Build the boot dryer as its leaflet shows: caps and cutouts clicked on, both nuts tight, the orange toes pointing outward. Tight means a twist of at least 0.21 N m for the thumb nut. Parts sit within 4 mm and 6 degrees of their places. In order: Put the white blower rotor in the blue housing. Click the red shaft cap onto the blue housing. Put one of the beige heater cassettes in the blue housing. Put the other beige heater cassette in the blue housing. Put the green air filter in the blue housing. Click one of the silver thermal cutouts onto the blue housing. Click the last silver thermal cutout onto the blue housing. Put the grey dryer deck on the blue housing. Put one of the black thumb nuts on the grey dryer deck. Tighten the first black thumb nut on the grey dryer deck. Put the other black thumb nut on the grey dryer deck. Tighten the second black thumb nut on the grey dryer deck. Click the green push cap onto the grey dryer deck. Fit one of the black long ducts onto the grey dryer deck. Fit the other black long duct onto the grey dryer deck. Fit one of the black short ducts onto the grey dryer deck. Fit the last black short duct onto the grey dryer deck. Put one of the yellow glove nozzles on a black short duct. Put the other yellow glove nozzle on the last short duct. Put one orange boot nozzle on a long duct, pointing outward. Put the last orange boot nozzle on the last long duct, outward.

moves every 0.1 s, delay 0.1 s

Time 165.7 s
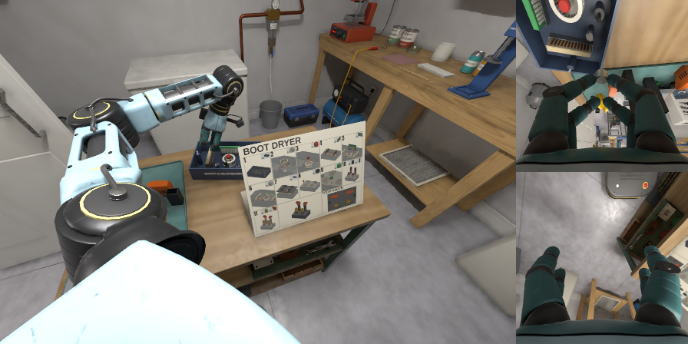C549 R604570244498600500425498567112t519434631i519566631m481566631r481434631e594506169 L458604373457590491518498402014t519514631i519485631m481490629r481509629e422557327 E542548

L535517511501493499500
L534518511501493499500
L532520511501494500500
L528525508501496500500
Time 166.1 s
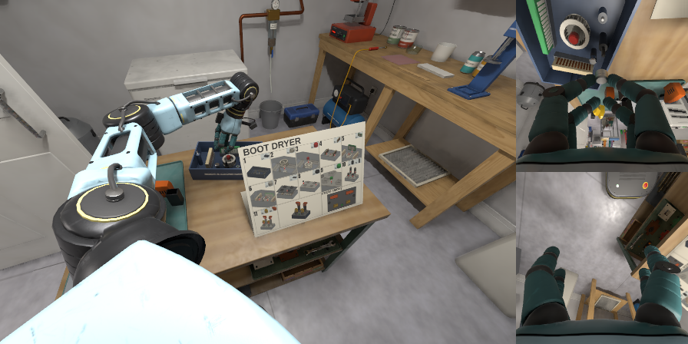C549 R604571244498600500425498567112t519434631i519566631m481566631r481434631e594506168 L469610377458590487526498403014t519514631i519485631m481490629r481509629e433561332 E542548

L523530505
L516534502
L511536500
L506531500
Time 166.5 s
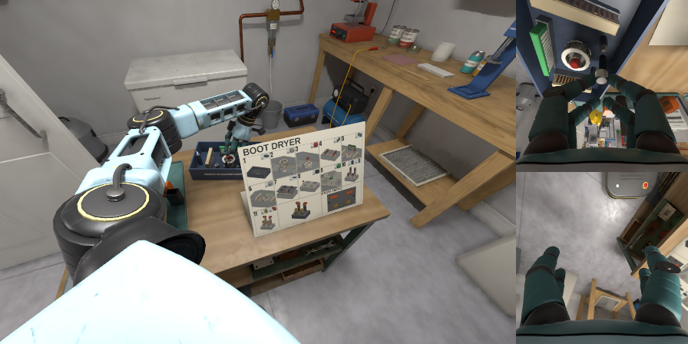C549 R604571244497600500425498567112t519434631i519566631m481566631r481434631e594506168 L476619379458590486528499404014t519514631i519485631m481490629r481509629e442565334 E542548

L503524500
L501514499
L500507499
hold
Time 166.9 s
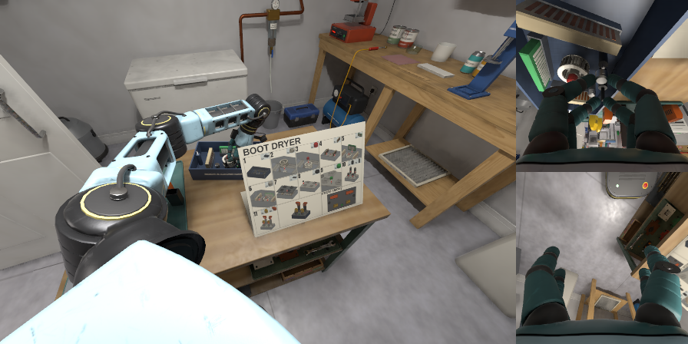C549 R604571244497600500425498567112t519434631i519566631m481566631r481434631e594506168 L477627379458590487528499404014t519514631i519485631m481490629r481509629e444568334 E542548

hold
hold
L499502498
L498505497
L497507496
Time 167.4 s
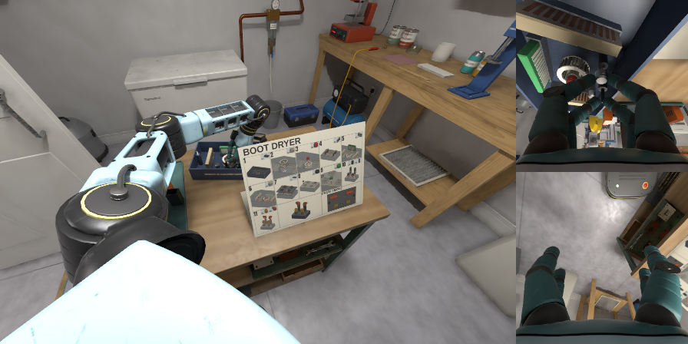C549 R604571244497600500425498567112t519434631i519566631m481566631r481434631e594506168 L477628379459590487528499404014t519514631i519485631m481490629r481509629e444568334 E542548

L497508495
L497507495
L497506496
hold
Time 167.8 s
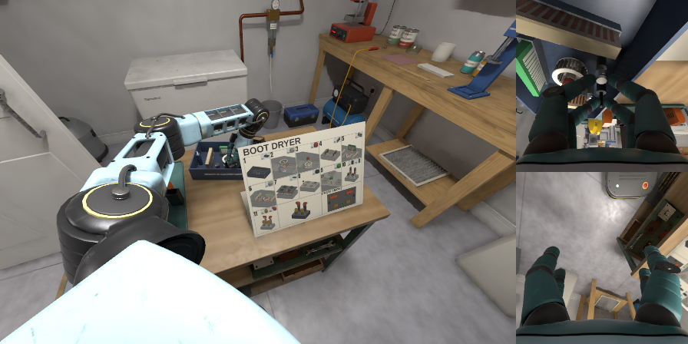C549 R604571244497600500425498567112t519434631i519566631m481566631r481434631e594506168 L476630378459590487528499404014t519514631i519485631m481490629r481509629e443569334 E542548

hold
hold
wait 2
L500500499
L500501499
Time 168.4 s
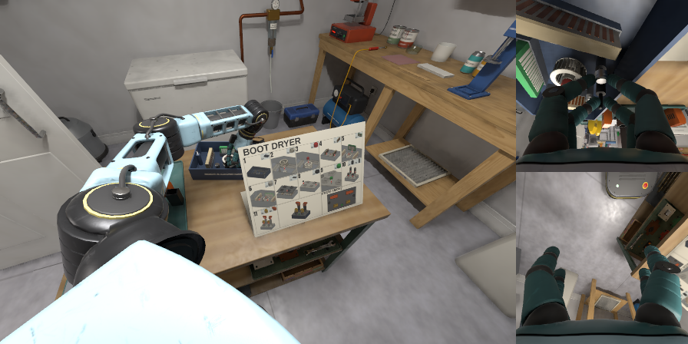C549 R604571244497600500425498567112t519434631i519566631m481566631r481434631e594506168 L476631378459590487528499404013t519514631i519484631m481490629r481509629e443569334 E542548

L500502499
hold
hold
hold
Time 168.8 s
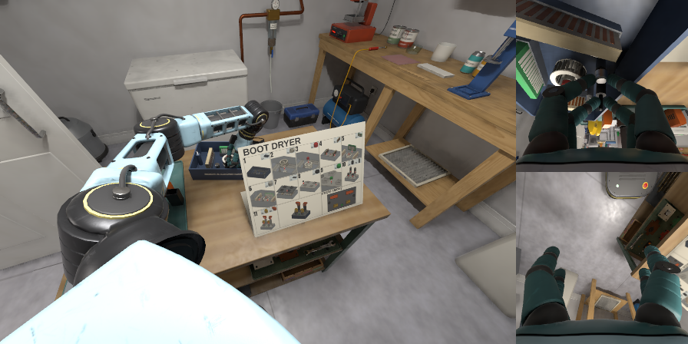C549 R604571244497600500425498567112t519434631i519566631m481566631r481434631e594506168 L476632378459590487528499404013t519514631i519484631m481490629r481509629e443569334 E542548

hold
hold
L499500498
hold
hold
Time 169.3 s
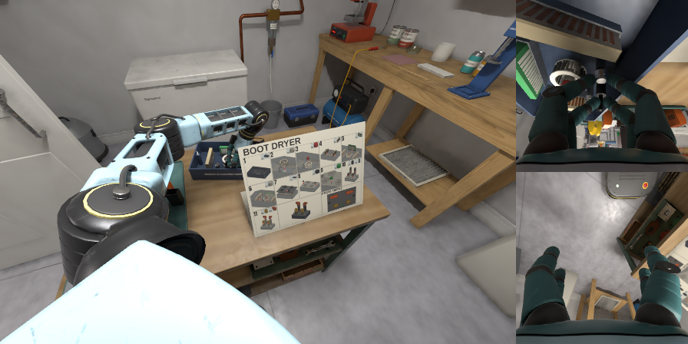C549 R604571244497600500425498567112t519434631i519566631m481566631r481434631e594506168 L476632378459590487528499404013t519514631i519484631m481490629r481509629e443569334 E542548

hold
L500500498i499505499
L501501498
hold
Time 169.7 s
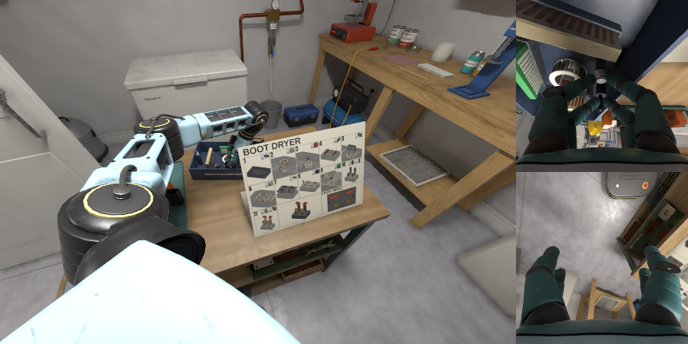C549 R604571244497600500425498567112t519434631i519566631m481566631r481434631e594506168 L476632378459590487528499404014t519514631i519484631m481490629r481509629e443569334 E542548

L500502499i499506498
Lt500498499i499505498m500499500r500501500
Lm500499501r500502501
Lm500498501
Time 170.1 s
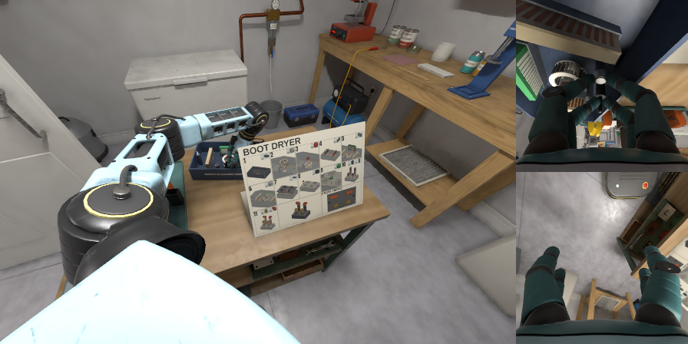C549 R604571244497600500425498567112t519434631i519566631m481566631r481434631e594506168 L476632378459590487528499404014t519513631i519483631m481490629r481510629e443570334 E542548

Li499507498m500501500r500499500
L500500498t500496499i499510497m500503499r500497499
Li499510497m500504498r500496498
Li499509498m500503499r500497499
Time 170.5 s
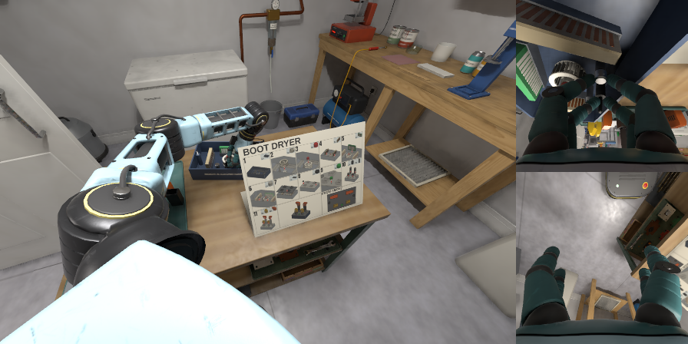C549 R604571244497600500425498567112t519434631i519566631m481566631r481434631e594506168 L476632378459590487528499404013t519513631i519484631m481491629r481509629e443570334 E542548

Lt500497499i499508498m500501500r500499500
Lt500498499i499507498m500499501r500502501
L500501499i499506498m500497501r500503501
Lt500499500i499505499m500497501r500503501
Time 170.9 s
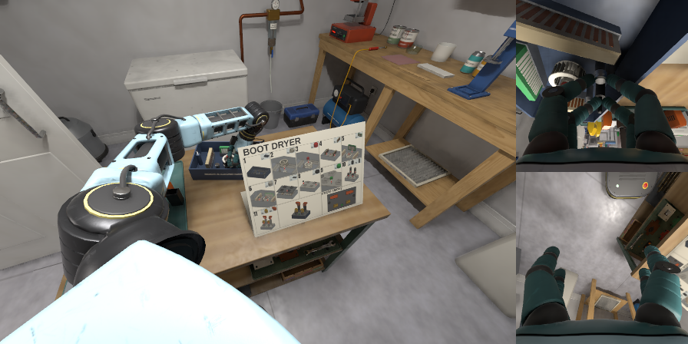C549 R604571244497600500425498567112t519434631i519566631m481566631r481434631e594506168 L476632378459590487528499404014t519513631i519483631m481492629r481508629e443570334 E542548

Li499504499m500497501r500503501
L500502499i499506498m500499500r500501500
Li499506498
Li499506498
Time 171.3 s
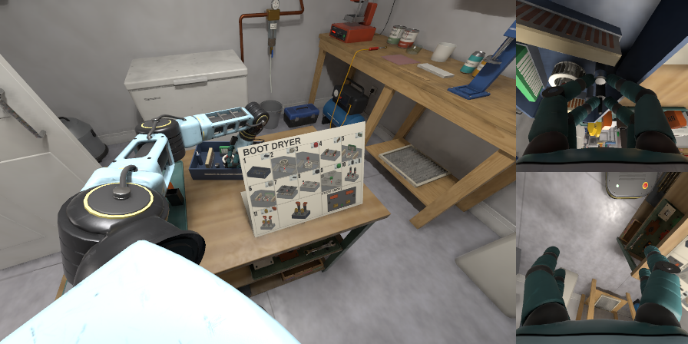C549 R604571244497600500425498567112t519434631i519566631m481566631r481434631e594506168 L476633378459590487528499404014t519513631i519483631m481489630r481511630e443570334 E542548

Lm500499500r500501500
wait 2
Lt500494497i499514495m500507497r500492497
Lt500487494i499524489m500518492r500482492
Lt500481490i499533482m500526485r500474485
hold
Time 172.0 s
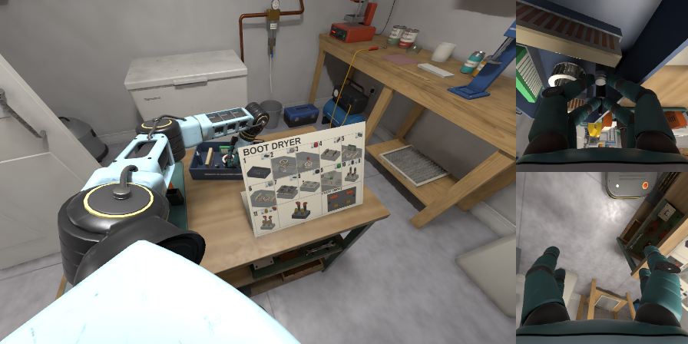C549 R604571244497600500425498567112t519434631i519566631m481566631r481434631e594506168 L476633378459590487528499404012t519512630i519484631m481493628r481506628e444570334 E542548

Li499533481
L500500499t500482491
L500501499i499533482
hold
L500502499
L500503499
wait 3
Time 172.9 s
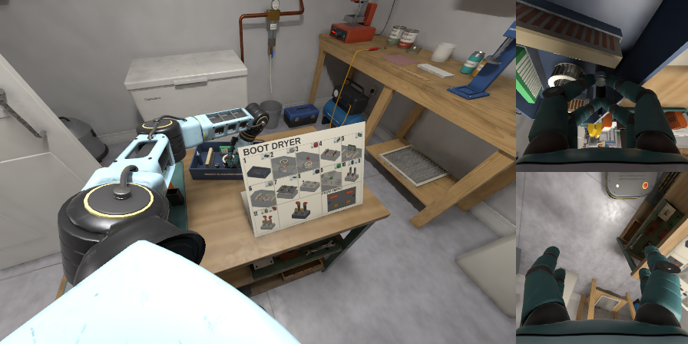C549 R604571244497600500425498567112t519434631i519566631m481566631r481434631e594507169 L476634378459590487528499404011t519511630i519484631m481495628r481505628e444570334 E542548

L500503499
hold
hold
hold
L500502499
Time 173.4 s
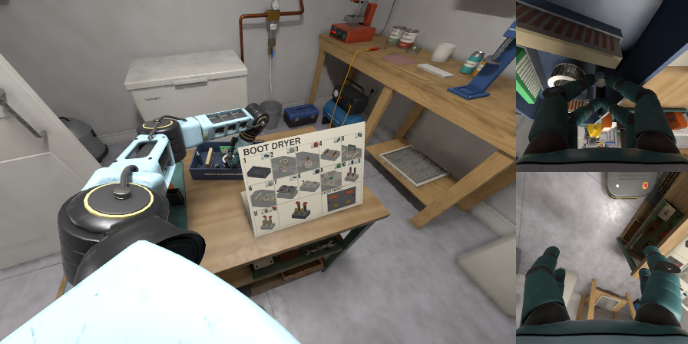C549 R604571244497600500425498567112t519434631i519566631m481566631r481434631e594506169 L476634378459590487528499404011t519511630i519484631m481495628r481505628e444570334 E542548

L500500499
L500499499
L500498499
L500498499
L500497499
L500497499
L499496499t500483492i499533481
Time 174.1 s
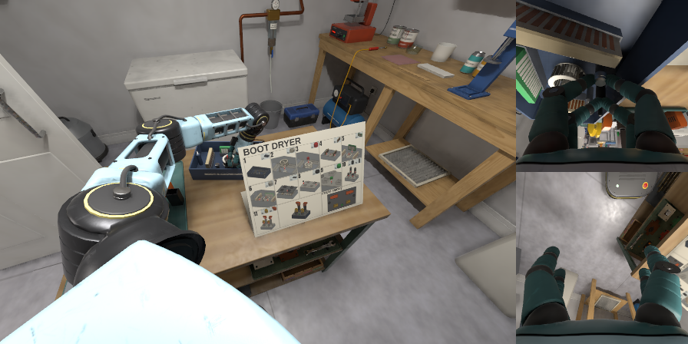C549 R604571244497600500425498567112t519434631i519566631m481566631r481434631e594506169 L476633378459590487528499404011t519511630i519484631m481495628r481505628e444570334 E542548

Lt500485493i499531483m500518489r500482489
Lt500483492i499534480m500521487r500479487
L500497498t500482492i499533480
Li499533480
Li499533480
hold
Lt500486494i499526487m500516491r500484491
L500498498t500495498i500509496m500506497r500494497
Lt500501500i500499500m500499500r500501500
L500499498t500503500i500497500m500497500r500503500
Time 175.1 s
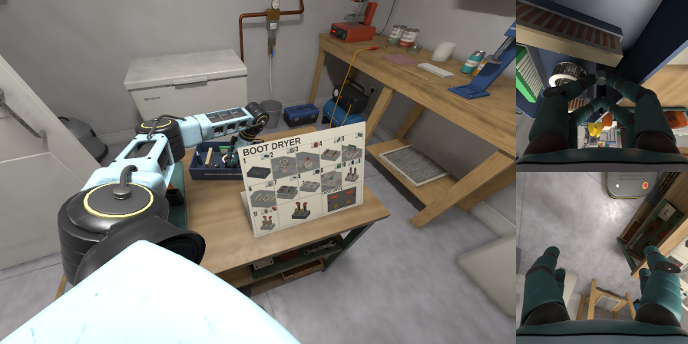C549 R604571244497600500425498567112t519434631i519566631m481566631r481434631e594506168 L476633378459590487528499404012t519513631i519485631m481494628r481505628e443570333 E542548

Lt500504500i500496500m500496500r500504500
hold
Lt500503500
Lt500504500i500502499
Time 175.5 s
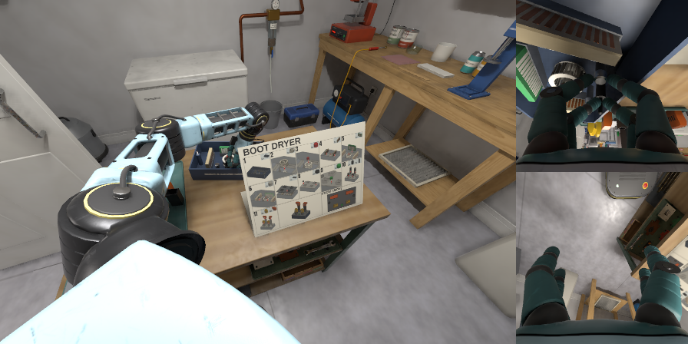C549 R604571244497600500425498567112t519434631i519566631m481566631r481434631e594506168 L476633378459590487528499404018t519515630i519480631m481491628r481509628e443570334 E542548

Li500502500
Lt500504501
Lt500504501i500501500
Lt500504501
Lt500505501
L500498498
L501493498
L501485498
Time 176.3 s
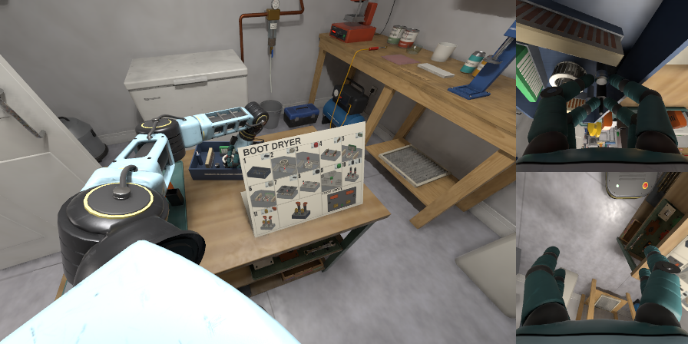C549 R604571244497600500425498567112t519434631i519566631m481566631r481434631e594506168 L476633378459590487528499404019t519517630i519482631m481490628r481510628e444570333 E542548

L501474499t500504501
L499465500t500501501m500498500r500502500
L494463500501497499500t500498500m500495501r500505501
L487465499502493497500m500494502r500507502
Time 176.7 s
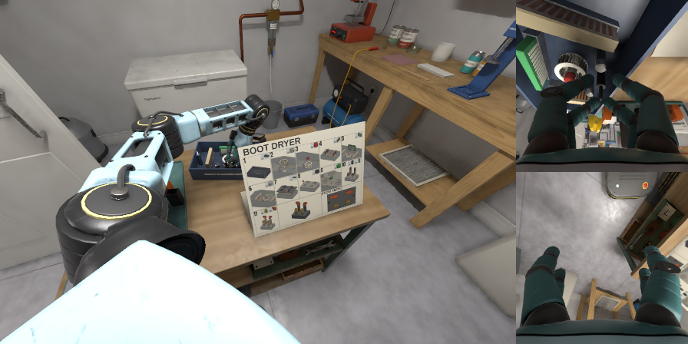C549 R604571244497600500425498567112t519434631i519566631m481566631r481434631e594506168 L476625378459590487528499404023t519521631i519482631m481489628r481511628e442568334 E542548

L479472496503487495500i500499500m500494502r500506502
L473477492503483494500t500506500i500493500m500489502r500511502
L469481491504480493500t500512500i500487500m500484501r500515501
L468482490504479492500
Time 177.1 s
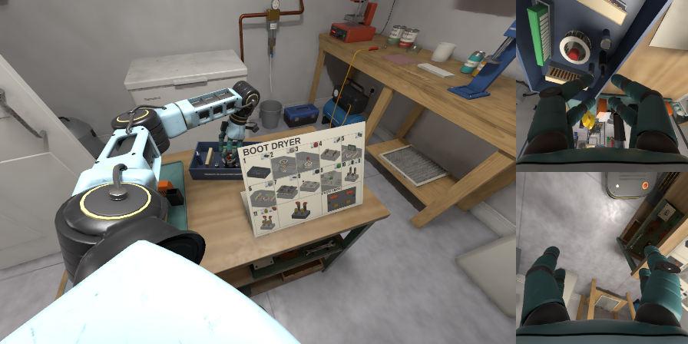C549 R604571244497600500425498567112t519434631i519566631m481566631r481434631e594506168 L470616377465593485540501409026t519522631i519479631m481481630r481519630e435564333 E542548

L467482490505478492500m500491501
L467483489505478492500r500504500
L467483489505479492500
L468484488505479492500
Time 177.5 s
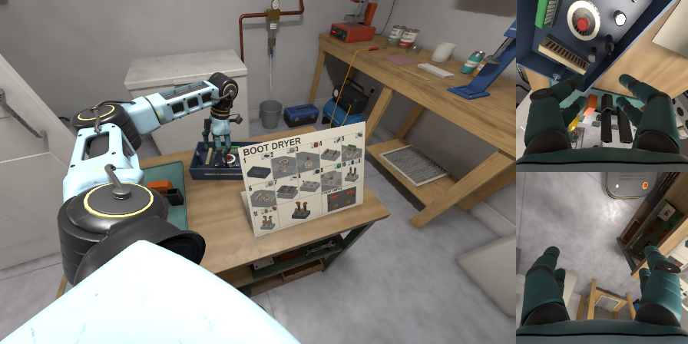C549 R604571244497600500425498567112t519434631i519566631m481566631r481434631e594506168 L461611374477596484560501420045t519531631i519469631m481469631r481530631e423558327 E542548

L468485486506479493500
L467488483506478494500
L466489481507478495500e468475465
L466490480507478496500
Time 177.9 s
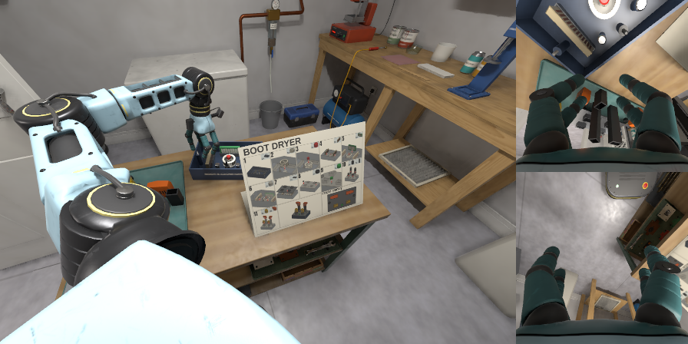C549 R604571244497600500425498567112t519434631i519566631m481566631r481434631e594506169 L451608370488598487577501436046t519531631i519469631m481469631r481530631e412550318 E542548

L466490480507478496500
L467490480507478496500
L467490481507478495500
L468491482507479495500
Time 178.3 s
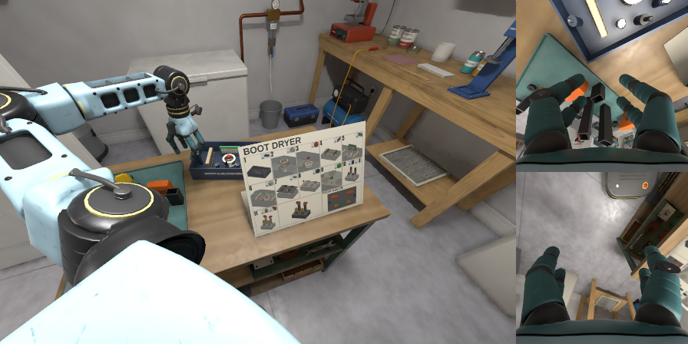C549 R604570244497600500425498567112t519434631i519566631m481566631r481434631e594506169 L441604364495600493590502456046t519531631i519469631m481469631r481530631e403542306 E542548

L472493484506482496500
L479494487504487497500
L487496492502492499500
hold
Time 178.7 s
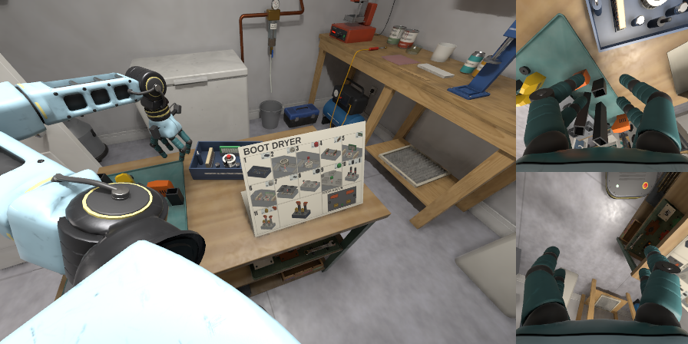C549 R604570244497600500425498567112t519434631i519566631m481566631r481434631e595506169 L433602360500600499597500474046t519531631i519469631m481469631r481530631e398536295 E542548

hold
hold
hold
B499500500
B492504500
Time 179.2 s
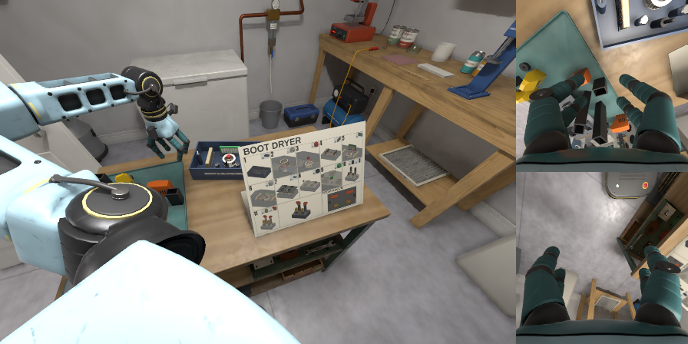C549 R604570244497600500425498567112t519434631i519566631m481566631r481434631e594506169 L432602360500600499597500476046t519531631i519469631m481469631r481530631e397536293 E542548

B478510500
B464516500
L493499496501500499500 B454520500
B450522500
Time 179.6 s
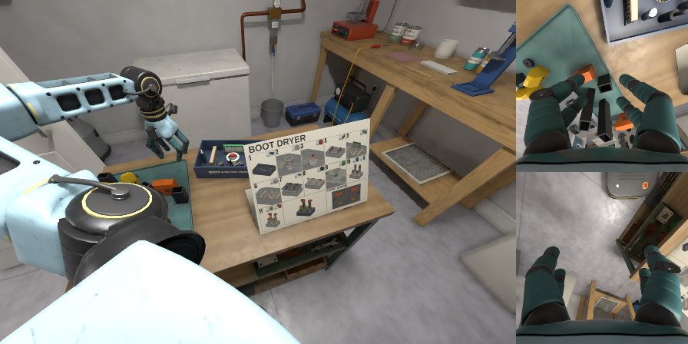C549 R603571244497600500425498566112t519434631i519566631m481566631r481434631e589506166 L430602359499600499597501476046t519531631i519469631m481469631r481530631e392535290 E542548

B452522499
B461518499
B475511500
hold
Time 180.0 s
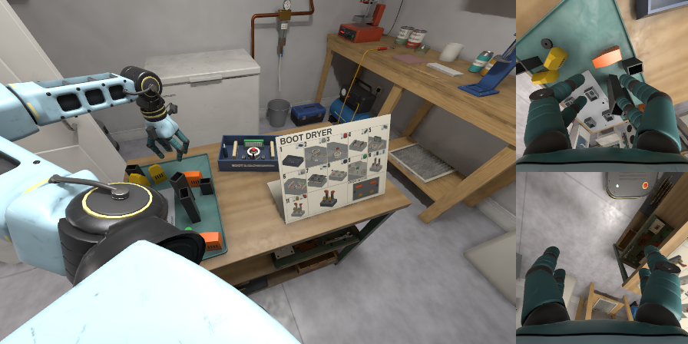C548 R605570245498600500425498567112t519434631i519566631m481566631r481434631e596506170 L432602360501600500597499476046t519531631i519469631m481469631r481530631e399536294 E542548

hold
hold
hold
L497500499
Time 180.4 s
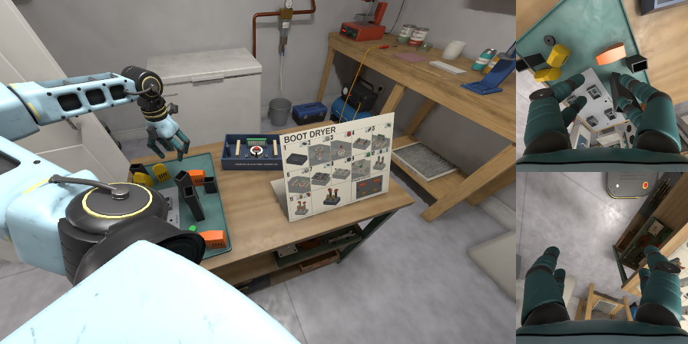C549 R605571244497600500425498567112t519434631i519566631m481566631r481434631e594506169 L431602359500600500597500476046t519531631i519469631m481469631r481530631e397536292 E542548

hold
hold
hold
L497500494500496500500
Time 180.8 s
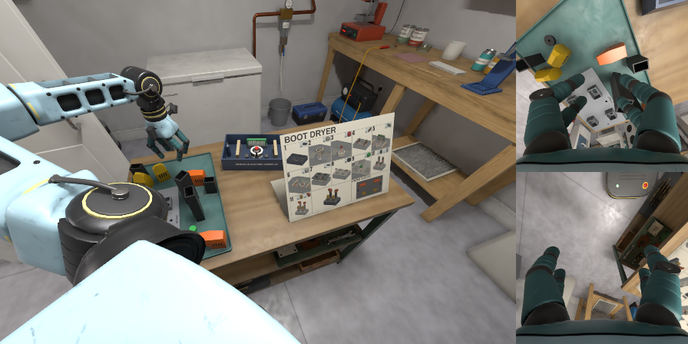C549 R604570244498600500425498567112t519434631i519566631m481566631r481434631e595506169 L432602360500600500597500476046t519531631i519469631m481469631r481530631e398536293 E542548

L491501488500492500500
R499499498 L483503479500485500500
L478504472500480500500
L476505468500477500500
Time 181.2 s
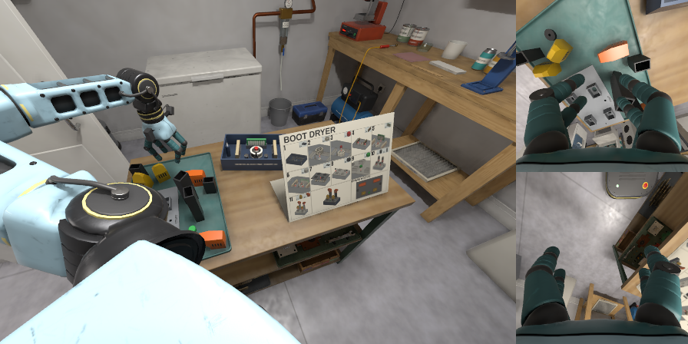C549 R604570244497600500425498567112t519434631i519566631m481566631r481434631e594506169 L429602357500600500598500483046t519531631i519469631m481469631r481530631e396534289 E542548

L476507467500477500500
L479513467500479500500
L482521469500481500500e498496472
L487529471500484500500
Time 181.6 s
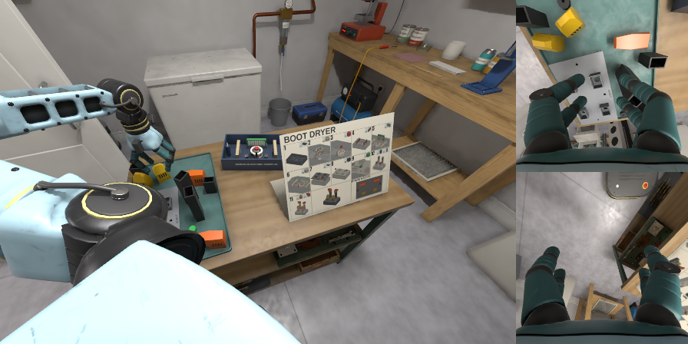C549 R604570244497600500425498567112t519434631i519566631m481566631r481434631e594506169 L422605347500600500600500507046t519531631i519469631m481469631r481530631e395531279 E542548

L492536473500486500500
L495539475500489500500
L498541478500491500500
L500543483500494500500
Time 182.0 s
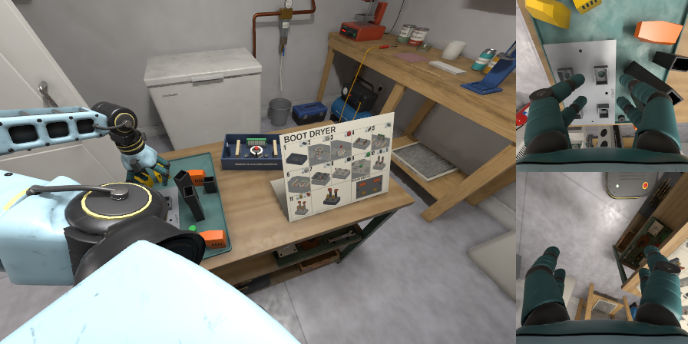C549 R604570244497600500425498567112t519434631i519566631m481566631r481434631e594506169 L419615339500600500597500523046t519531631i519469631m481469631r481530631e395530274 E542548

L501543489e498509514
L502537494
L502529497
L501517498
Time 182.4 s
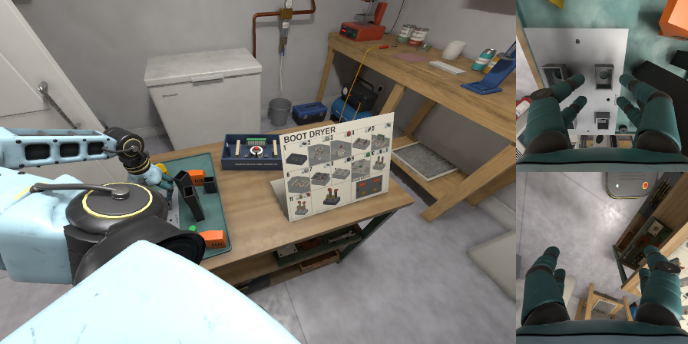C549 R604570244497600500425498567112t519434631i519566631m481566631r481434631e594506169 L419629335500600500596500528046t519531631i519469631m481469631r481530631e395532277 E542548

L501508499500500500500
hold
hold
L500500499
